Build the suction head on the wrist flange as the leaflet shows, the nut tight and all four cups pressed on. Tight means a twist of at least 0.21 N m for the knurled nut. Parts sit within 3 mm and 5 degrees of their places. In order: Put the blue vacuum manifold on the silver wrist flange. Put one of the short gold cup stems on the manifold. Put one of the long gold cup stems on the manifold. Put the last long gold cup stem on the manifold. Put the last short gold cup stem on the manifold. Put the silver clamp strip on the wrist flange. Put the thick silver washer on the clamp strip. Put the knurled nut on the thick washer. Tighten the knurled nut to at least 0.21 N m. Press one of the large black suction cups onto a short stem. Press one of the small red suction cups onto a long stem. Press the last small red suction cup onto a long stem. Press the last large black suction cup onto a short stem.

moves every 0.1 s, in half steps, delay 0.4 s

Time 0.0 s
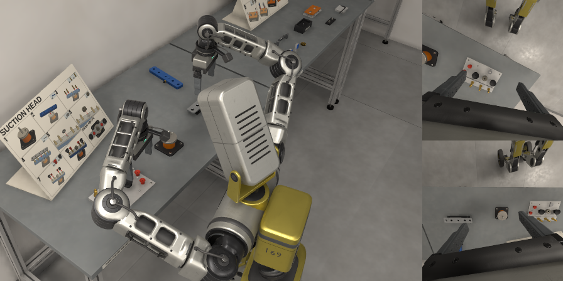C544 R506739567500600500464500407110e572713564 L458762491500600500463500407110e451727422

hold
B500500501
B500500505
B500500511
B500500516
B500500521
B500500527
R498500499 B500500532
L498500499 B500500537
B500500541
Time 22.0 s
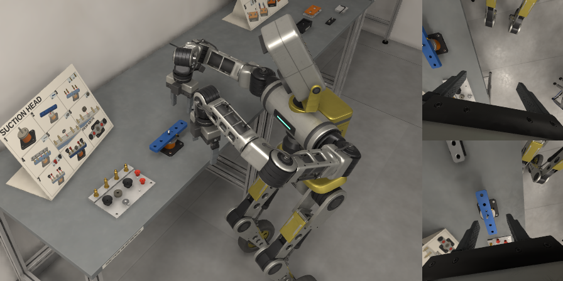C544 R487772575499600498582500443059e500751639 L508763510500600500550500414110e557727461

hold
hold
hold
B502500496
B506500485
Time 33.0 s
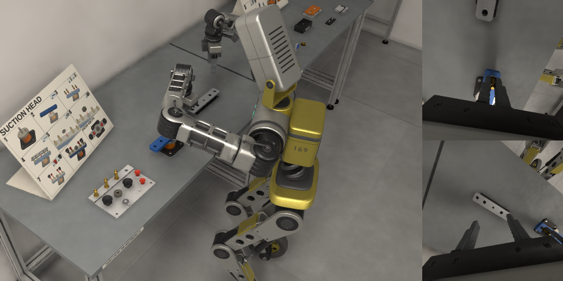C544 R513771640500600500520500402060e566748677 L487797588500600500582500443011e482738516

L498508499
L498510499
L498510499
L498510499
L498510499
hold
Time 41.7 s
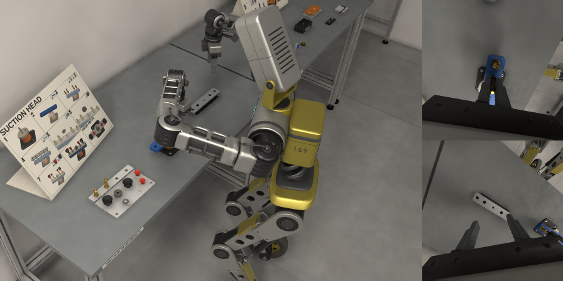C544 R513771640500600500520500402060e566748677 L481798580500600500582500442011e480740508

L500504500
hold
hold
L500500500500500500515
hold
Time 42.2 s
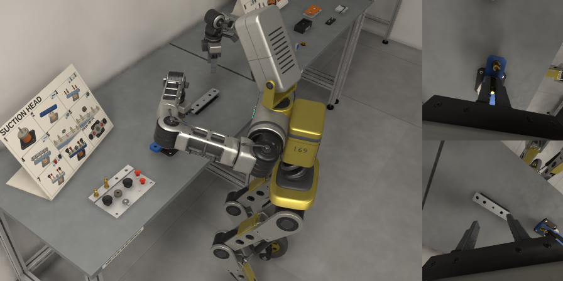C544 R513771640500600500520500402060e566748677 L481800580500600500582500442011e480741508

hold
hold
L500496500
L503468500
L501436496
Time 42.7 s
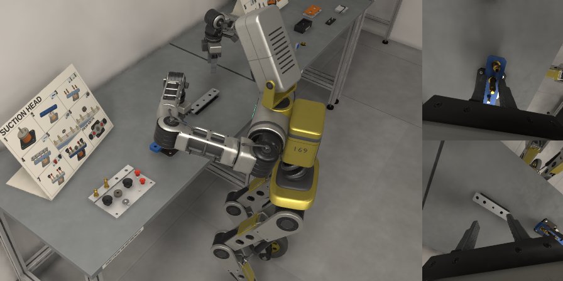C544 R513771640500600500520500402060e566748677 L481800580500600500582500442026e480741508

L485424479e505458479
L466432458500500500504
L448458436
L437488421
L432508417
L429518418
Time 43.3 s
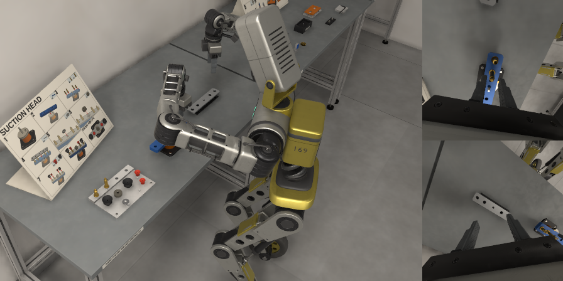C544 R514771640500600500520500402060e566748677 L480790578500600500582500443026e481736506

L427520417
L427520414499498502503e507512440
L430522413e509510444
L430522416500500500500
L430524416500500500496
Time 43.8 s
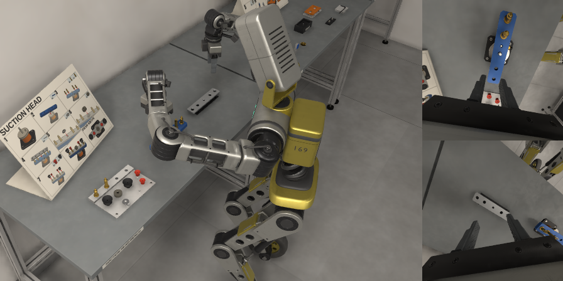C544 R513771639500600500520500402060e566748677 L465785561500600500582500442030e480737488

L429524418
L431524419
L435524422
L439522430
L448520442e500504500
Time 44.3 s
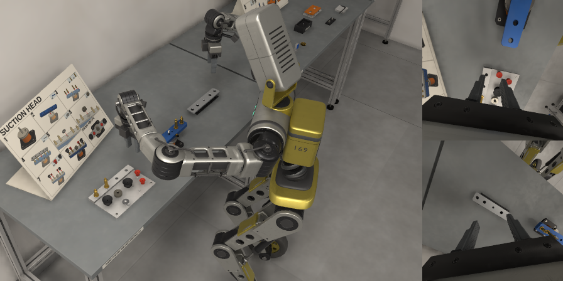C544 R514771640500600500520500402060e567748677 L446791538500600501582500443033e482741474

L464520461e499504502
L483518480
L493512492
hold
hold
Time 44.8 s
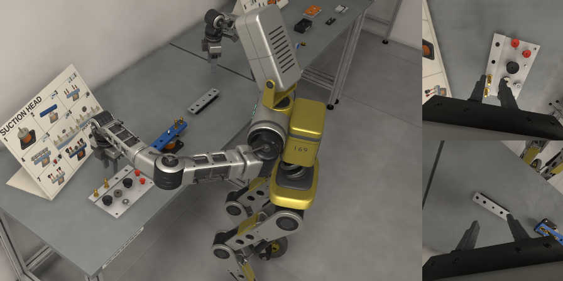C544 R513771640500600500520500402060e566748677 L428798518500600500582500443029e483745470

L502500501
L500502500
L500514497
L499528494
L499540494
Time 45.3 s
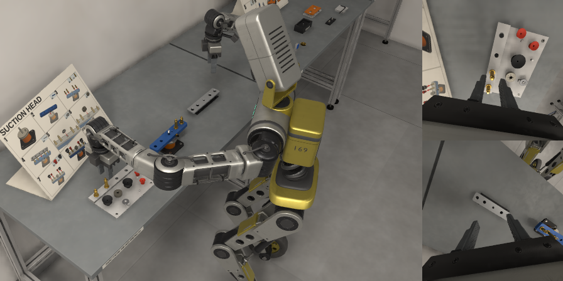C544 R513771640500600500520500402060e566748677 L424801513500600500582500443029e483746471

L500544497
L500540500
L500530500
L500518500
L498510499
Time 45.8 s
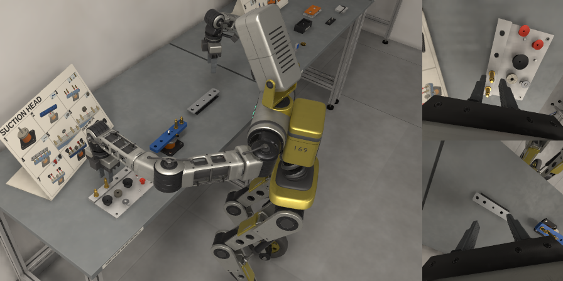C544 R513771640500600500520500402060e566748677 L424806513500600500582500443029e483749470

hold
hold
L499500502500500500471
hold
L500500500
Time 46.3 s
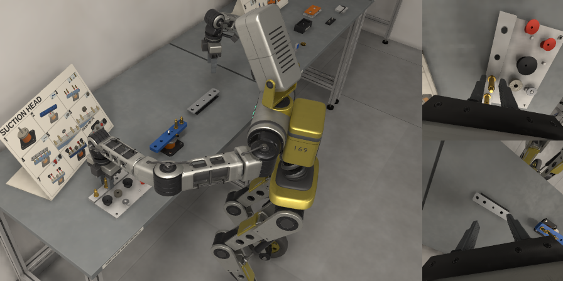C544 R513771640500600500520500402060e566748677 L424813513500600500582500443029e482752470

hold
hold
hold
L503470502
L510442510
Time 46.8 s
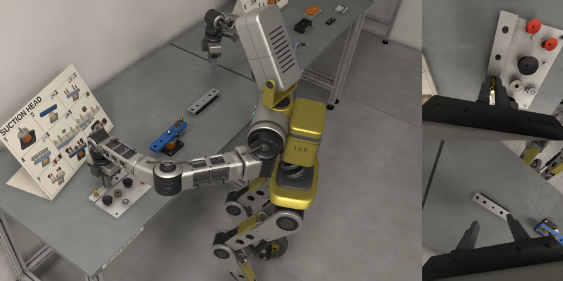C544 R513771640500600500520500402060e566748677 L424813513500600500582500443011e482752470

L529434534e502464501
L547446557
L565462570
L573476573
L570480574
L566480576e493482527
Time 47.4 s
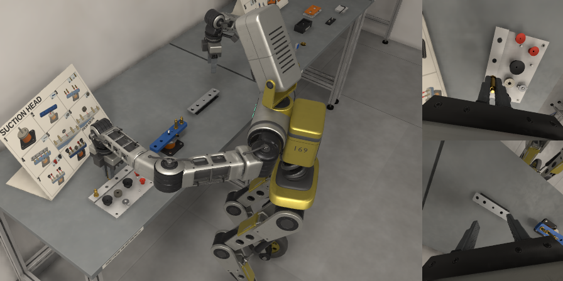C544 R514771639500600500520500402060e566748677 L427804516500600500582501443011e483748470

L566482576e492482534
L567486577e491486538
L569490578e490488544
L569490578e490488550
L562496571e493492550
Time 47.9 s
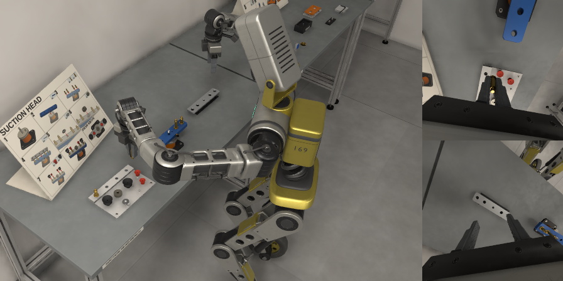C544 R513771639500600500520500402060e566748677 L445796535499600500582500443011e482743473

L550498557
L531506535
L514514518
L504516508
L500508503
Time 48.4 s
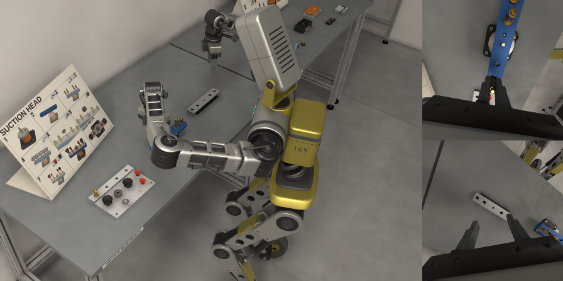C544 R514771640500600500520500402060e566748677 L463794555499600500582500443011e480740485

hold
hold
L501502498
L504504498
L504508498
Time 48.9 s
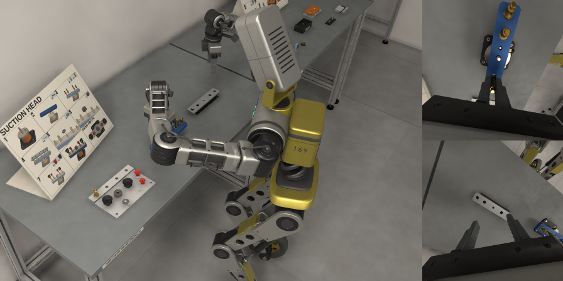C544 R513771640500600500520500402060e566748677 L467796561500600500582500443011e479741489

L501510498
L500512500
L502512501
L500512500
L500508500
L500506500
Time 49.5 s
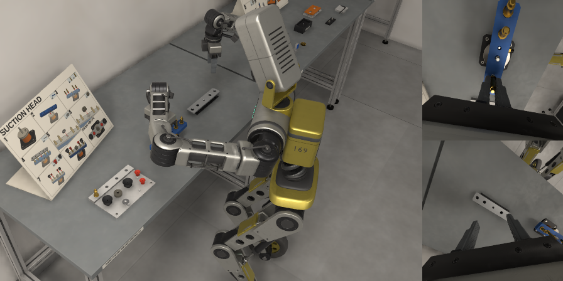C544 R513771640500600500520500402060e566748677 L468798560500600500582500443011e479741489

hold
hold
L500504500500500500515
hold
hold
hold
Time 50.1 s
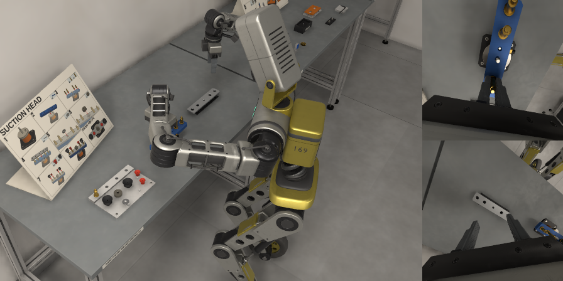C544 R514771640500600500520500402060e566748677 L468800561500600500582500443011e479743489

L491490488
L474476468
L453472446500500500504
L436482428
L429492418e511498448
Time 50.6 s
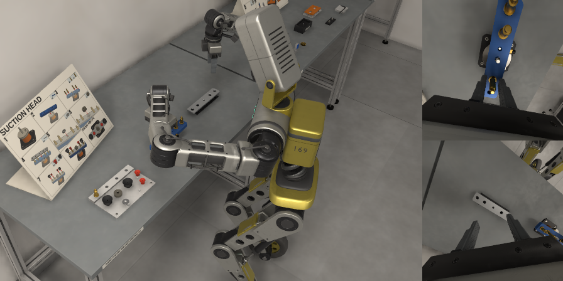C544 R514771640500600500520500402060e566748677 L468801561500600500582500443026e479743489

L429500418e513500452
L431502419e510504460
L428506419e508510469
L423506419500500500503e507508478
L422504417
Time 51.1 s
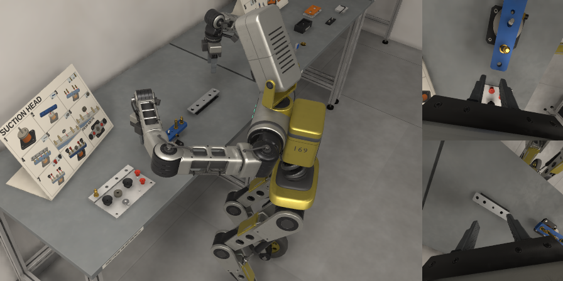C544 R513771640500600500520500402060e566748677 L457796548500600500582500443030e481742478

L426500415
L427504414499500502497
L432506420
L441510432
L455514450
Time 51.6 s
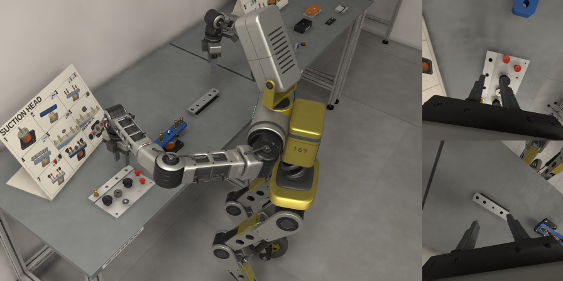C544 R513771640500600500520500402060e566748677 L435797524500600501582500443033e483744470

L471516469
L486514485
L494506495
hold
hold
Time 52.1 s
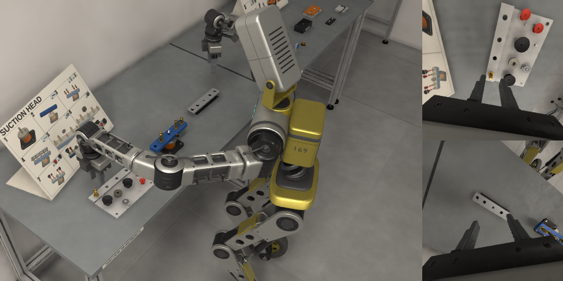C544 R513771640500600500520500402060e566748677 L418799504500600500582500443030e482747471

hold
L502514504
L504528505e498504499
L502540504
L500542503
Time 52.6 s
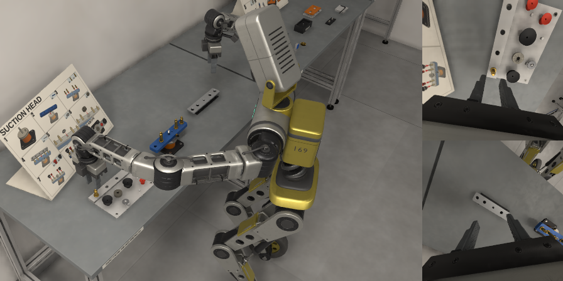C544 R513771640500600500520500402060e566748677 L416801502500600500582500443030e482748472

L502540501
L502530501
L502520501
L502512501
hold
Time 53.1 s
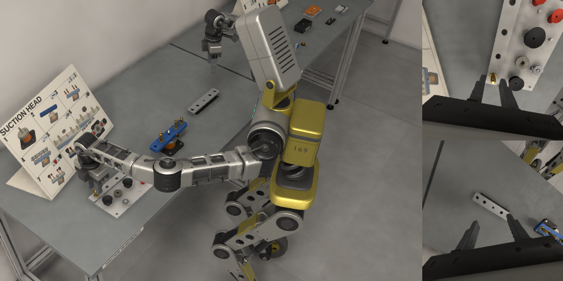C544 R513771640500600500520500402060e566748677 L417810503500600500582500443030e482750472

hold
L500500500500500500470
hold
hold
hold
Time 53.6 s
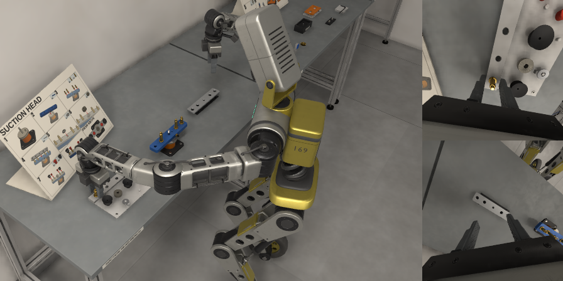C544 R513771640500600500520500402060e566748677 L417813503500600500582500443030e482753472

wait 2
L501468506
L508438516
L533430539
L556446559e510468483
L568462573e506472489
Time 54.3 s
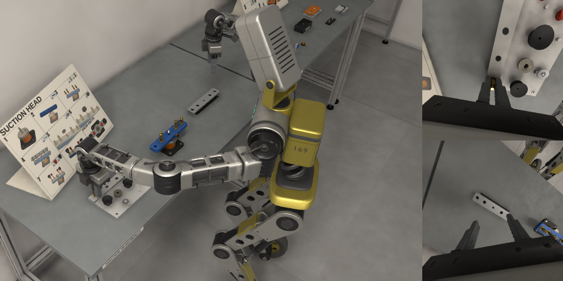C544 R513771640500600500520500402060e566748677 L417813503500600500582500443011e482753472

L571474579e503482500
L571484582e498488509
L573492583e495492516
L572486581e493486522
L573484576
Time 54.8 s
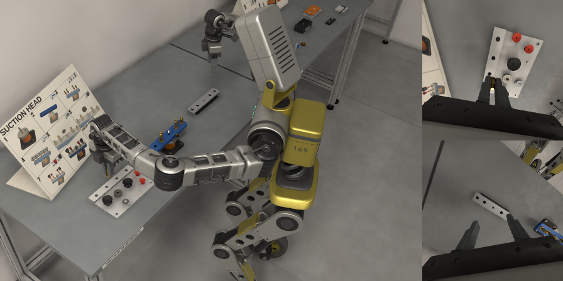C544 R513770640500600500520500402060e566748677 L429798517499600500582501443011e483745469

L575488577
L573492579
L564496572
L553500559
L534510538
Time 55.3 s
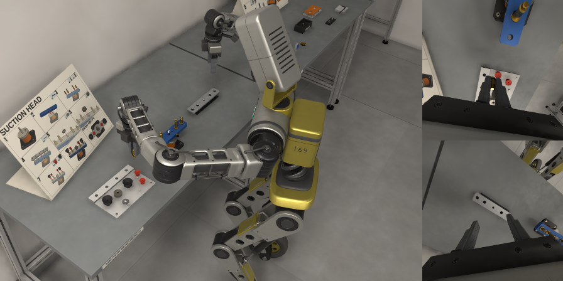C544 R513771640500600500520500402060e566748677 L449795538499600500582501443011e482742473

L517516520
L507514508
L502508501e499496502
hold
hold
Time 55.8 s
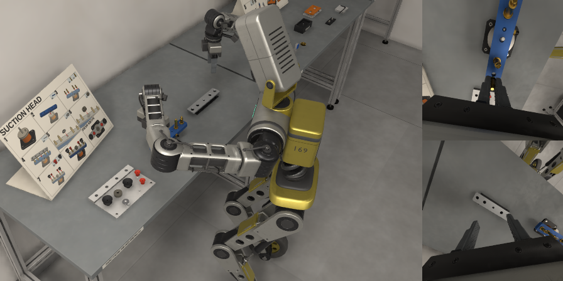C544 R514771640500600500520500402060e566748677 L463795553500600500582500443011e480741483

L500502500
hold
hold
L501500498
L502502497
